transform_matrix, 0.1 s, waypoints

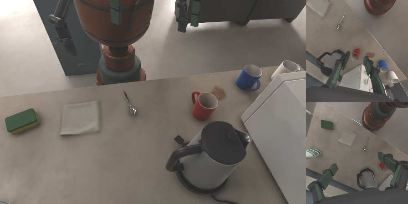R 371 -487 367, 0 0 -100, 0 100 0, 138. L 495 -216 328, 21 -13 -97, 23 97 -8, 53. Camera 675 -750 643, -27 53 -81, 84 54 8
right matrix: -1.000 -0.001 -0.001 0.371 -0.001 1.000 0.001 -0.487 0.001 0.001 -1.000 0.367; gripper: 0.138
left matrix: -0.949 0.231 0.214 0.495 0.206 0.970 -0.133 -0.216 -0.239 -0.082 -0.968 0.328; gripper: 0.053

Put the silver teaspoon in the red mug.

right matrix: -1.000 -0.001 0.000 0.371 -0.001 1.000 0.001 -0.487 0.000 0.001 -1.000 0.367
left matrix: -0.924 0.284 0.256 0.477 0.246 0.954 -0.169 -0.237 -0.292 -0.093 -0.952 0.295; gripper: 0.028
